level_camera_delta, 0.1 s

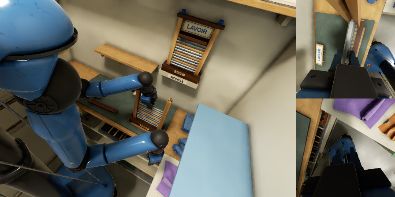R 121 715 272, 0 100 0, 21 0 -98, 26. L 109 604 553, 28 95 15, -43 26 -86, 24. Base. Camera 1696, 11 70 70, 99 -15 0

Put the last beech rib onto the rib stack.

R500500500 L490491493499499499500 B500500500
